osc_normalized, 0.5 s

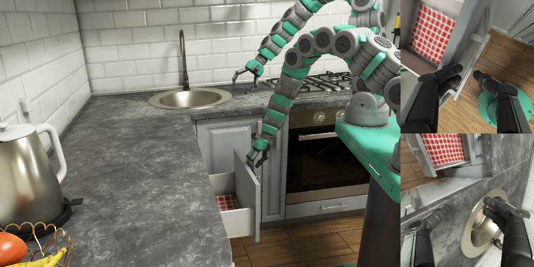R 559 -464 972, 61 2 -79, 79 2 61, 60, tips 0 -39 146, 12 38 147, -12 37 146. L 505 -234 653, 34 -4 -94, -77 -59 -26, 19, tips 0 19 146, 12 -16 146, -12 -18 147. Camera 598 1085 1324, 11 -93 -36, -99 -9 -6

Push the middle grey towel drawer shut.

[0.000, 0.000, 0.000, 0.000, 0.000, 0.000, 0.05, 0.000, 0.000, 0.000, 0.000, 0.000, 0.000, 0.000, 0.000, 0.000, 0.592, 0.138, 0.002, -0.033, -0.276, 0.001, 0.62, 0.000, 0.000, 0.000, 0.000, -0.011, 0.002, 0.000, 0.000, 0.000]
